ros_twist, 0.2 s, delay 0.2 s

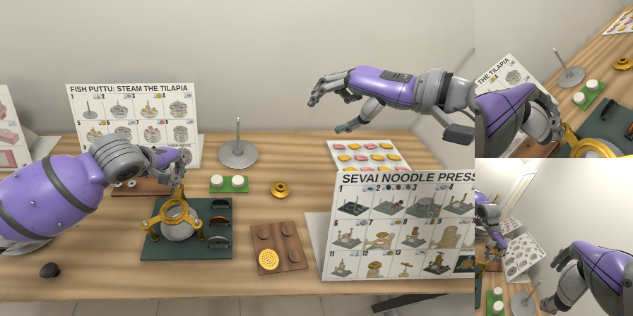R 449 -183 362, 32 38 -87, 56 66 50, 60, tips 15 10 124, 24 85 125, 7 85 125, -10 40 66. L 447 169 146, 0 0 -100, -97 26 0, 20, tips 15 -31 124, 24 -65 125, 6 -66 125, -10 -43 56. Base. Head 0 48. Camera 99 0 620, 67 0 -74, 0 -100 0

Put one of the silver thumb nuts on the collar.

right_twist: {linear: {x: 0.000, y: 0.000, z: 0.000}, angular: {x: 0.00, y: 0.00, z: 0.00}}
right_gripper: {position: 0.059}
right_thumb: {thumb_x: 0.000, thumb_y: 0.000, thumb_z: 0.000}
right_index: {index_x: 0.000, index_y: 0.000, index_z: 0.000}
right_middle: {middle_x: 0.000, middle_y: 0.000, middle_z: 0.000}
right_ring: {ring_x: 0.000, ring_y: 0.000, ring_z: 0.000}
left_twist: {linear: {x: -0.004, y: -0.005, z: -0.022}, angular: {x: 0.00, y: 0.00, z: 0.00}}
left_gripper: {position: 0.005}
left_thumb: {thumb_x: 0.000, thumb_y: 0.000, thumb_z: 0.000}
left_index: {index_x: 0.000, index_y: 0.000, index_z: 0.000}
left_middle: {middle_x: 0.000, middle_y: 0.000, middle_z: 0.000}
left_ring: {ring_x: 0.000, ring_y: 0.000, ring_z: 0.000}
cmd_vel: {linear: {x: 0.000, y: 0.000}, angular: {z: 0.00}}
head: {pan: 0.00, tilt: 0.00}
